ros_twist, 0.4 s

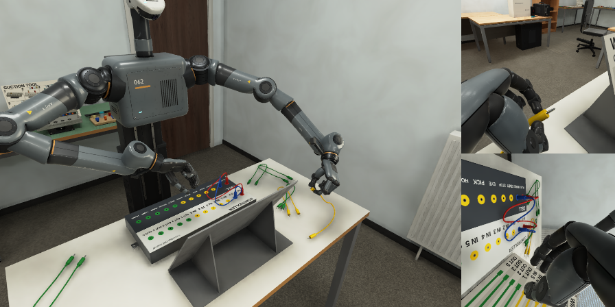R 384 -31 193, 70 25 -67, -34 94 0, 24, tips 17 26 123, 25 67 125, 6 67 125, -13 40 66. L 659 332 165, -18 -59 -79, -93 35 -5, 1, tips 17 -33 107, 25 -56 109, 6 -45 65, -13 -42 57. Base. Camera 1104 -448 763, -68 57 -46, 63 77 2

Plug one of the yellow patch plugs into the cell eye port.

right_twist: {linear: {x: 0.000, y: 0.000, z: 0.104}, angular: {x: 0.00, y: 0.00, z: 0.00}}
right_gripper: {position: 0.024}
right_thumb: {thumb_x: 0.000, thumb_y: 0.000, thumb_z: 0.000}
right_index: {index_x: 0.000, index_y: 0.000, index_z: 0.000}
right_middle: {middle_x: 0.000, middle_y: 0.000, middle_z: 0.000}
right_ring: {ring_x: 0.000, ring_y: 0.000, ring_z: 0.000}
left_twist: {linear: {x: 0.000, y: 0.001, z: 0.102}, angular: {x: 0.00, y: 0.00, z: 0.00}}
left_gripper: {position: 0.000}
left_thumb: {thumb_x: 0.000, thumb_y: 0.000, thumb_z: 0.000}
left_index: {index_x: 0.000, index_y: 0.000, index_z: 0.000}
left_middle: {middle_x: 0.000, middle_y: 0.000, middle_z: 0.000}
left_ring: {ring_x: 0.000, ring_y: 0.000, ring_z: 0.000}
cmd_vel: {linear: {x: 0.000, y: 0.000}, angular: {z: 0.000}}
